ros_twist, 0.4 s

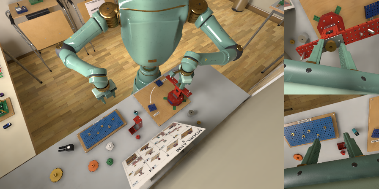R 446 -281 232, 0 0 -100, -55 84 0, 53. L 374 148 216, 0 0 -100, -100 1 0, 35. Base. Camera 821 -110 913, -49 2 -87, 7 100 -1

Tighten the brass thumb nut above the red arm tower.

right_twist: {linear: {x: 0.000, y: 0.000, z: 0.000}, angular: {x: 0.00, y: 0.00, z: 0.00}}
right_gripper: {position: 0.053}
left_twist: {linear: {x: 0.000, y: 0.004, z: 0.002}, angular: {x: 0.00, y: 0.00, z: 1.08}}
left_gripper: {position: 0.035}
cmd_vel: {linear: {x: 0.000, y: 0.000}, angular: {z: 0.000}}
